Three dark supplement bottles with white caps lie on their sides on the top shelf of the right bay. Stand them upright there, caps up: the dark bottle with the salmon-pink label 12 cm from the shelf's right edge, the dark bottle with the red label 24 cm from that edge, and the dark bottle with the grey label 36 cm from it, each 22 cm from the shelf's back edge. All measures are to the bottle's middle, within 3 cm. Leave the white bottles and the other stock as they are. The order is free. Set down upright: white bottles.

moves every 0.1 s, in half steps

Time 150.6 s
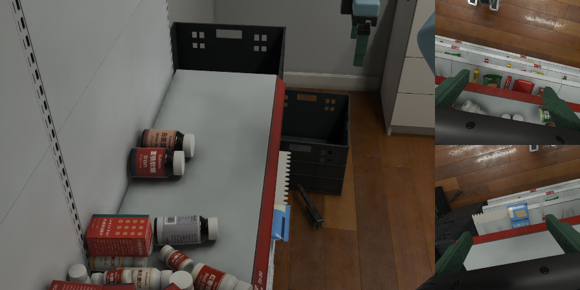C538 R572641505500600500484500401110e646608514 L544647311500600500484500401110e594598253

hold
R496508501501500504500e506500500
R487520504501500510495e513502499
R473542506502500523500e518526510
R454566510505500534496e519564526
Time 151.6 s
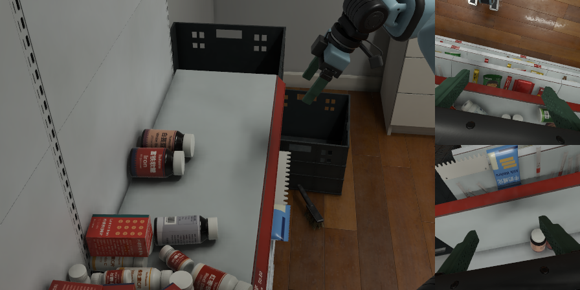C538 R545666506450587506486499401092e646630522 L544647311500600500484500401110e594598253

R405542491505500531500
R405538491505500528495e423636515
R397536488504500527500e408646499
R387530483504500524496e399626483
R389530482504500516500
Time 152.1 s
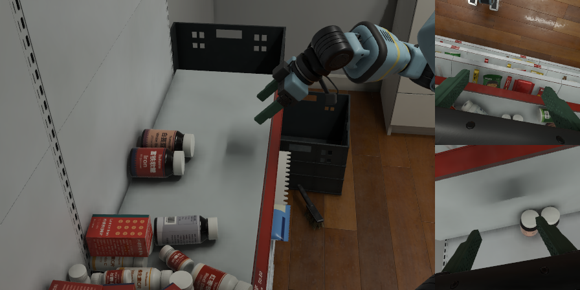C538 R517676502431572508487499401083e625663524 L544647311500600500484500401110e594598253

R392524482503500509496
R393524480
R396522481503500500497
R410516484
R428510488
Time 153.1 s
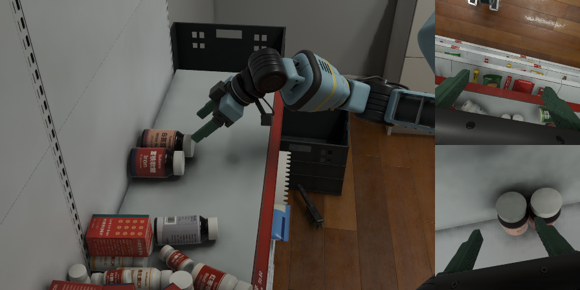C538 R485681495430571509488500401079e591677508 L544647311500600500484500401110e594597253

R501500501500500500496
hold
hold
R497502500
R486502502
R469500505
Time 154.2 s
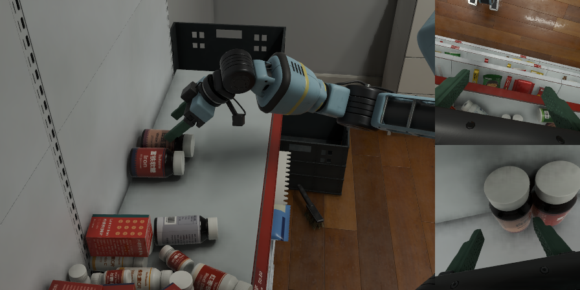C538 R469683498430571509487500401075e578674500 L544647311500600500484500401110e594597253

R480522505
R493522504
R498524507
R500524508
R501524507
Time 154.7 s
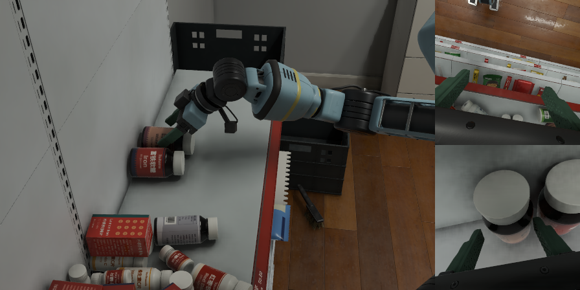C538 R466689500430571510486500401075e577676498 L544647311500600500484500401110e594598253

R503528506
R501530504
R500526503
R500518503
R500508500
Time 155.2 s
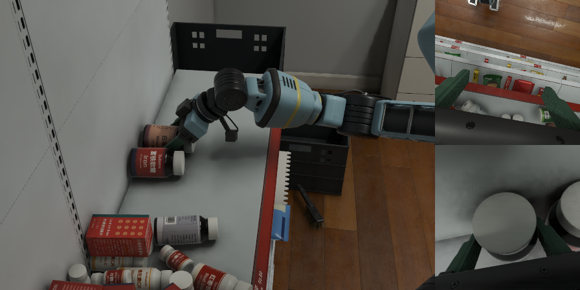C538 R466696501430571510486500401075e578679498 L544647311500600500484500401110e594598253

hold
R500500500
R500500500500500500477
R500500500
hold
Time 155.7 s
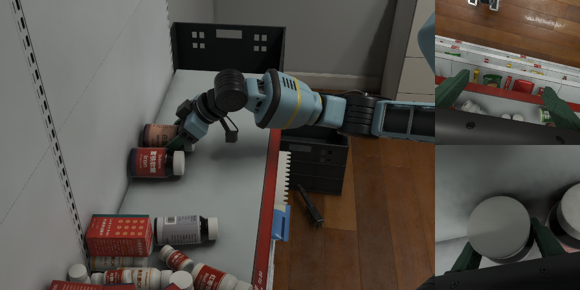C538 R466696501430571510486500401065e578679498 L544647311500600500484500401110e594598253

hold
R501498501
R506490500
R511478497
R523458495e514486520
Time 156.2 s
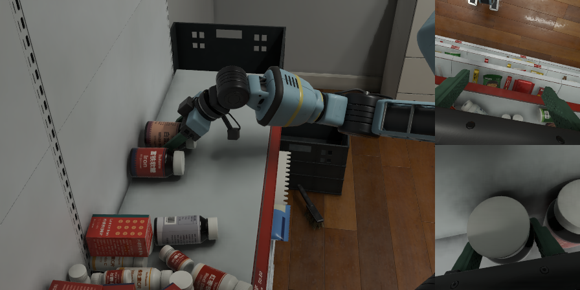C538 R468693500430571510486500401065e579679499 L544647311500600500484500401110e594598253

R531446495
R530452496
R518466496
R509484497
hold
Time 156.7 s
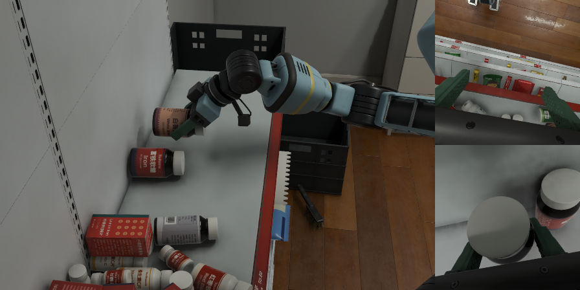C538 R473684500430571510486500401065e582676503 L544647311500600500484500401110e594598253

hold
hold
R506498506504496496500
R512498516509490489500
R523496533515482478500
R533496546519476468500
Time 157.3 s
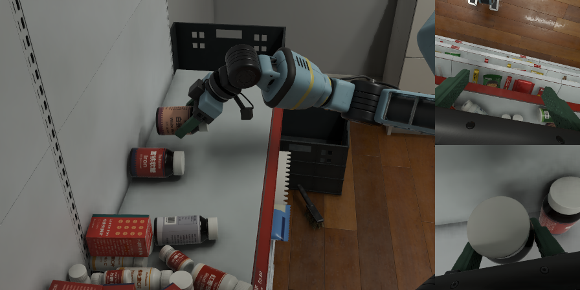C538 R476684503436576509494507400065e582673504 L544647311500600500484500401110e594598253

R540496553523472464500
R543496553526470461500
R544494555525468460500
R545492556525468460500
R545492556528470460500
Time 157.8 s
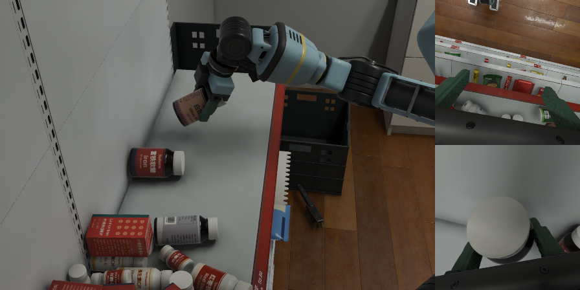C538 R487683518463592514528525407065e579661505 L544647311500600500484500401110e594598253

R545492556528470460500
R543492556526470461500
R540494556526468461500
R540500556528468460500
R540502556526470461500
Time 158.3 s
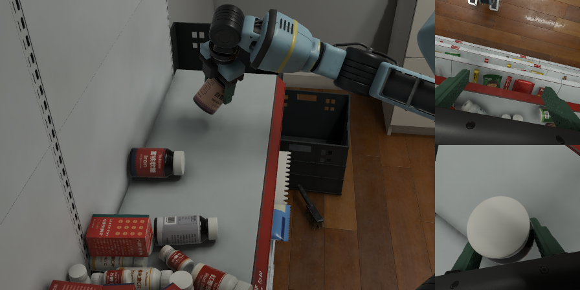C538 R498682533492595531563529428065e576653504 L544647311500600500484500401110e594598253

R540504556526470461500
R540504556526468461500
R540504556526468461500
R538500557526470461500
R537500556526470461500
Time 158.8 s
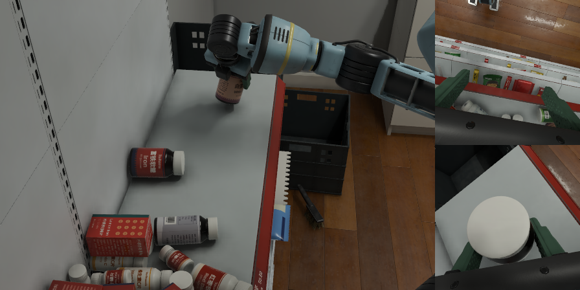C538 R509683548512583554588516456065e577651504 L544647311500600500484500401110e594598253

R534502553523472464500
R527510543518478472500
R519518532512486480500
R509524519
R505524509
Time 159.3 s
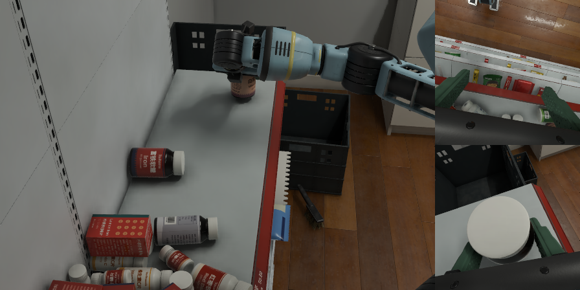C538 R515686559519571568596500473065e580654507 L544647311500600500484500401110e594598253

R504518504501500501500
R501508501
R500502500500500500500
hold
hold
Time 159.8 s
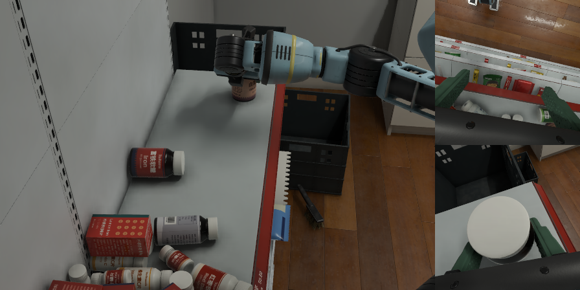C538 R516689559519571568596500473065e581655508 L544647311500600500484500401110e594598253

R500502500500500500523
hold
hold
hold
R500496497
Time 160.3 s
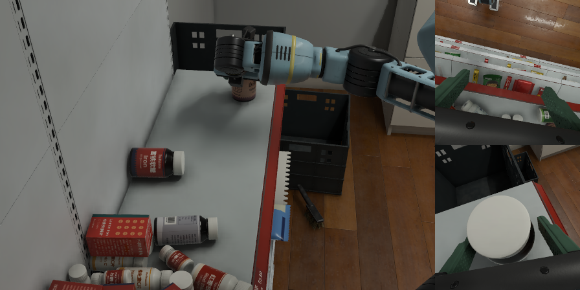C538 R516689559519570568596500473088e581655508 L544647311500600500484500401110e594598253

R497490491
R493480479e497484500
R491466464
R487460452496504504500
R482466443490510512500
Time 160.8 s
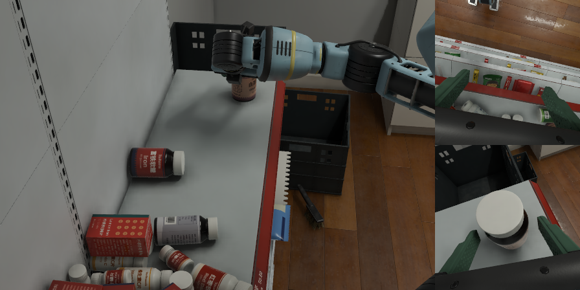C538 R514683552519571568596501472088e580652507 L544647311500600500484500401110e594598253

R477478436484516521500
R473484431478522529500
R469490430475528535500
R468494429472530538500
R468496429472530538500
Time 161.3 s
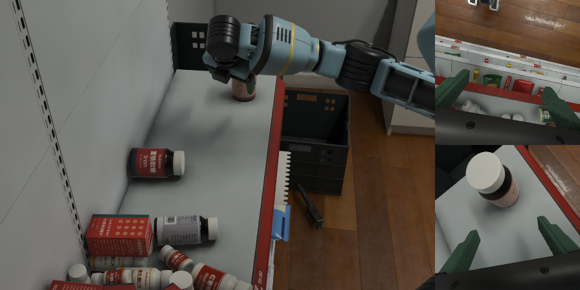C538 R506678532507589546583520448088e576651504 L544647311500600500484500401110e594598253

R469494427472530538500
R468494429472528538500
R466492430472528538500
R468496431472530538500
R466500430474530539500e510526504
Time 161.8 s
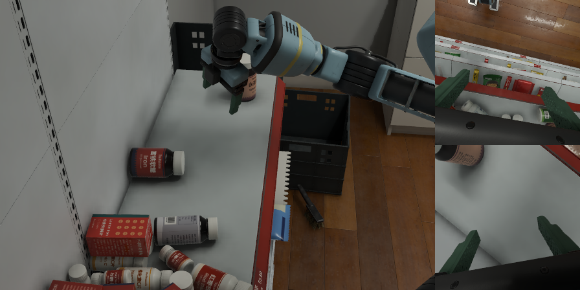C538 R497677513484596523556529422088e576657504 L544647311500600500484500401110e594598253

R465506431474530539503
R465508431471528539500
R463512430471528539493
R462512431472530538500
R463512430472530538500
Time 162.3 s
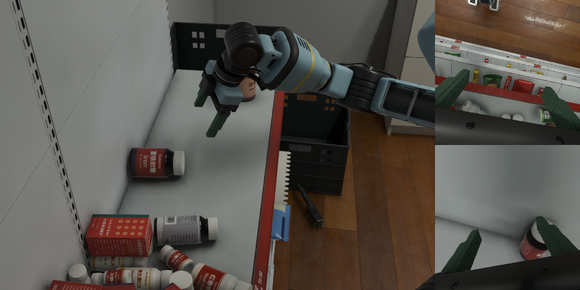C538 R488679496457590509526522406084e578666503 L544647311500600500484500401110e594598253

R466512430472528538500
R469510433474526536497
R472508441475526535500
R478506454481522529500
R485506467487514518500
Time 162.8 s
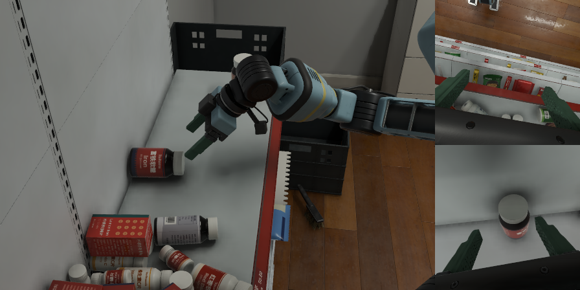C538 R481681480433574504498503400081e581679500 L544647311500600500484500401110e594598253

R492504483493506510500
R496502496
hold
R500500500500500500500
hold
hold
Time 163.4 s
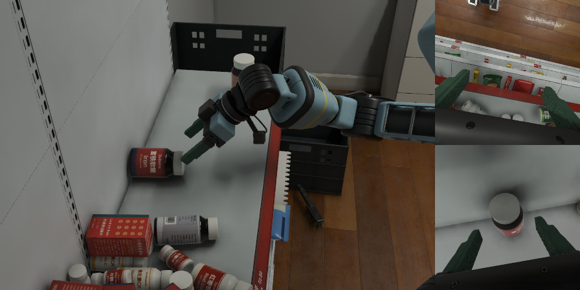C538 R479682478429571504495500400081e581681499 L544647311500600500484500401110e594598253

R490506501
R476514504
R459522503
R449530504
R446536504
